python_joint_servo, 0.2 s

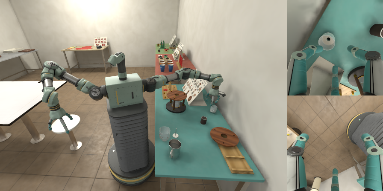R joints 38 133 -48 137 -90 78 81, 172 -470 220, 0 0 -100, 0 100 0, 142, tips 0 -82 147, 71 41 147, -71 41 147. L joints 73 106 -84 58 -111 101 -120, 140 800 123, 1 -1 -100, 75 -66 2, 73, tips 0 45 147, 38 -23 146, -39 -22 146. Torso joints 257. Base. Camera 1027 -101 867, -84 22 -50, 27 96 -4
right.servo_j([0.667, 2.317, -0.835, 2.399, -1.566, 1.369, 1.405])
right.gripper.move(0.142)
right.move_thumb(0.000, -0.082, 0.147)
right.move_index(0.071, 0.041, 0.147)
right.move_middle(-0.071, 0.041, 0.147)
left.servo_j([1.268, 1.845, -1.462, 1.011, -1.932, 1.757, -2.102])
left.gripper.move(0.073)
left.move_thumb(0.000, 0.045, 0.147)
left.move_index(0.038, -0.023, 0.146)
left.move_middle(-0.039, -0.022, 0.146)
torso.move(0.257)
base.move(0.000, 0.000, 0.000)

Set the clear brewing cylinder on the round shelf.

left.servo_j([1.246, 1.713, -1.494, 0.747, -1.892, 1.728, -2.227])
left.gripper.move(0.074)
